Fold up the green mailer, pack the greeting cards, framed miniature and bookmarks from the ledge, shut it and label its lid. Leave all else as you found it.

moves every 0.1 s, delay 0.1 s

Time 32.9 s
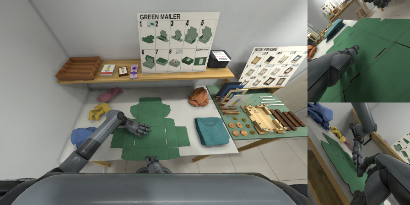C553 R498670272492583555455448572017t518523608i526569609m506544575r487540567e586603197 L465682321505600501401505512029t558397574i533357596m506345598r478355597e411615247 E500553

Li500502502m500518517r500502502
R500500502 Lm500518518r500501501
R500501503 Lm500519518r500502502
R500501502500500499500 L495508498499500506500i500502502r500501500
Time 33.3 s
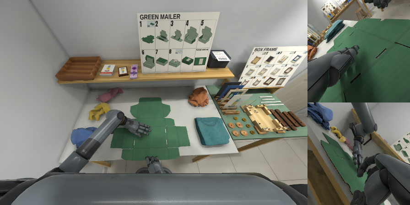C553 R498670272492583555455448572017t518523608i526569609m506544575r487540567e586603198 L466682322505600501401505512029t558397574i533358597m506346600r478357599e411615247 E500553

Li500502502
Li500501502r500500499
Lm500519517r500500498
R500503504 L495504499r500499498
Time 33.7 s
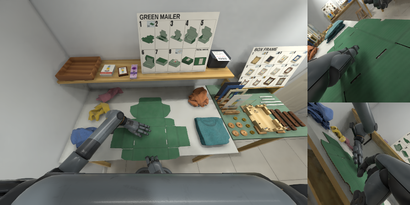C553 R498670272493583555454448572017t518523608i526569609m506544575r487540567e586603197 L466682321506600501401506512028t558397574i533358598m506346600r478357599e411615247 E500553

R500511514500501500500 L495490499i500501501r500499497
R501516520500502500500 L496481503i500500499m500518516r500498496
R500511513 L501486512499502505500i500498498m500515512r500497496
R500506504 L505497517500503503500m500509506
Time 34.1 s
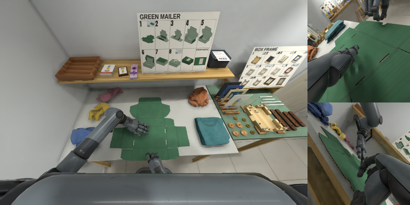C553 R498675278494583555455448573017t518523608i526570609m506544575r487540567e584606201 L465676323502600500401502513020t558397574i533358598m506363616r478358601e410614249 E500553

R501510501 L505508510500502502500i500499499m500503502
R501513504500501500500 L502515502i500499499m500499500
R499509508 L500520498m500499499
R498503510 L500522497i500500499m499500500
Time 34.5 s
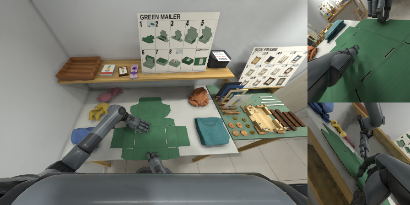C553 R498679280494583555456448573017t518523608i526570609m506544575r487540567e583608204 L467679327504600501401503515025t558397574i533356596m506356610r478358601e412614253 E500553

R500498509 L501518497i500499499m500502502
R502494506 Li500501500m500501502
R502490504 Li500501501m500504504
R501487503
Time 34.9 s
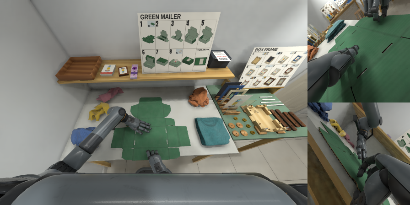C553 R498676282494583555456448574018t518522608i526570609m506544575r487540567e583608203 L467682326505600501401505514029t558397574i533357596m506346600r478357599e413615252 E500553

R500486504498500500500t499501500 Lr500498497
R500484507497500500500 Lr500498496
R500480512497500500500e492494485 Lr500498496
R500478516496500500500 Lr500498496
